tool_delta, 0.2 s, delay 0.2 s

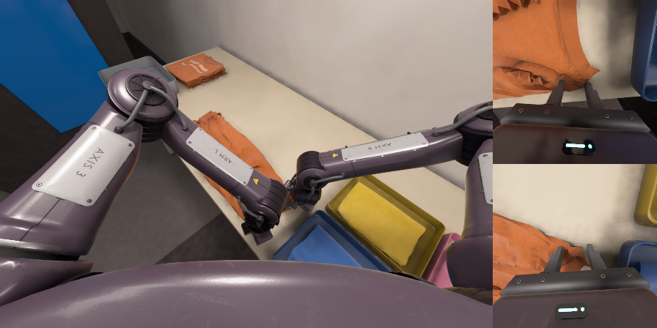R 179 625 273, 11 95 31, 79 10 -61, 46. L 26 632 163, -5 99 9, 41 11 -90, 40. Base. Head 0 55. Camera 649, 0 82 57, 100 0 0

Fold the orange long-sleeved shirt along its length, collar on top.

R499499502500500500501 L500500503500500500501 B500500500
